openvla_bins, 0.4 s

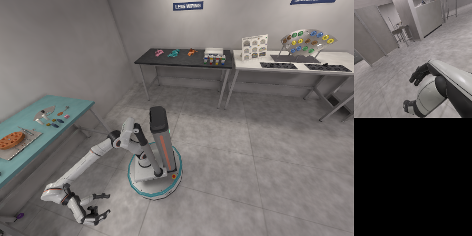R -435 533 728, 79 13 59, 32 75 -59, 60, tips 22 26 177, 33 107 178, 9 107 178, -14 57 94, -30 56 85. Base. Camera 1618, -6 -68 -73

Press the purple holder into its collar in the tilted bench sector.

128 128 128 128 128 128 112 128 128 128 128 128 128 128 128 128 128 128 128 128 128 128 202 134 136
